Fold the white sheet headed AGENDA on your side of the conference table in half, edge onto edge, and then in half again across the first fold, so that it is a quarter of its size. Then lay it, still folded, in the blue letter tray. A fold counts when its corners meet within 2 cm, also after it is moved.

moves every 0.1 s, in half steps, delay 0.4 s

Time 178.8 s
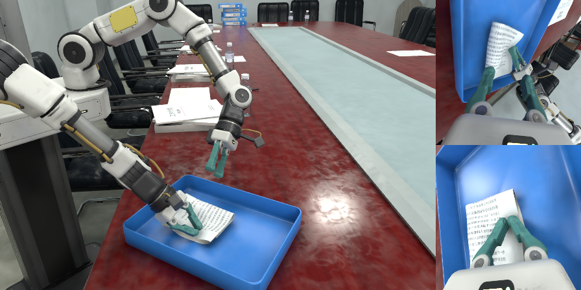C527 R485632399567573488452531418000e400535395 L495608425468572438468430436045e463516487

L496536491505504498500
L492570482510506493500
L489580476510506493500
L490566478508504494497
L490550483505504498500
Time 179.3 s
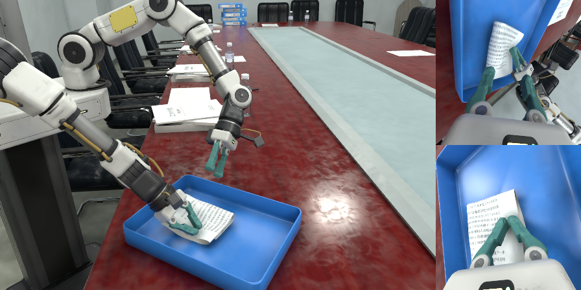C527 R485631399567573488452531418000e399535395 L495608425468572438468430436045e464518486

L490542483504504498496
L492530486
L492522488501500497500
R497494499 L491512491
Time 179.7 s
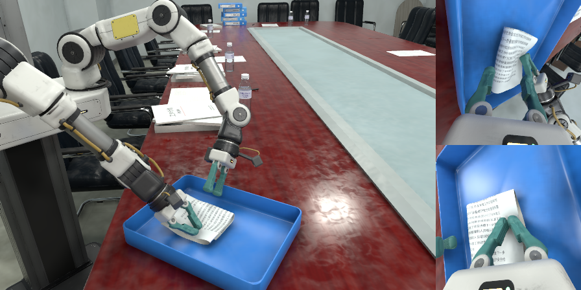C527 R485631399567573488452531418000e399535395 L493621421468576444463435433045e466525481

R497488497 L491510491500500500481
R496486495 L495508494500500500500
R496488495 L496508495500500500490
R497492497 L497508499499500498490
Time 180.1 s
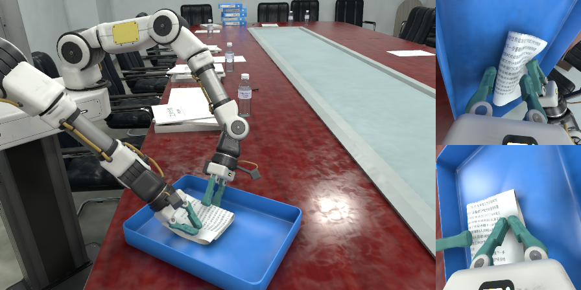C527 R485631399567573488452531418000e399535395 L492628418468577445462437433041e466530478

L497510499500500500491
L498508501500500500494
hold
hold
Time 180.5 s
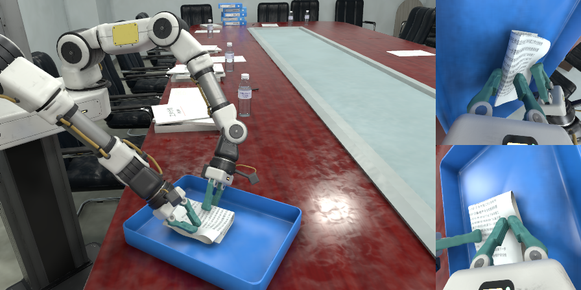C527 R485629398567573488452531418000e399532395 L491630416468577446461437433017e466531477

L498500501500498500495
hold
hold
R481470478500498500522
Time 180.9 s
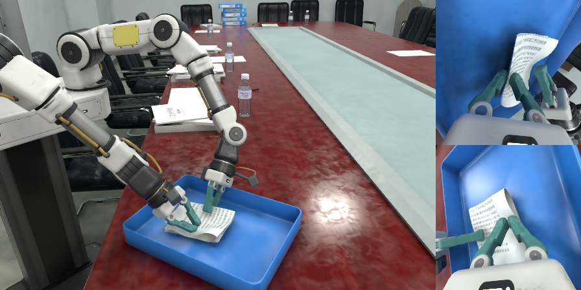C527 R485628398567573488452531418000e399532395 L491631416468577446461437433005e467532477

R463442457502498499534 L497494499
R452432447510496498500e437444432 L492462497495500502500
R448440451516492497540e422464419 L488426497489500505500
R446448458524488496540e411482413 L483412497484502509500
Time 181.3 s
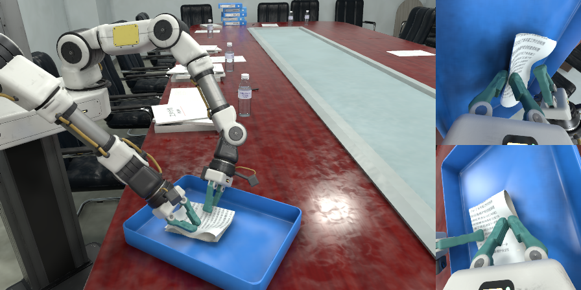C527 R485628398567573488452531418000e399532395 L491631416468577445462437433003e467532477

R445454465531486495528e405494420 L474418496479502512500
R444458468534484493500 L467436495474502516500
R444458468534482493507 L463448495471500517500
R443460471534482493500e434484470 L458456495469500518500
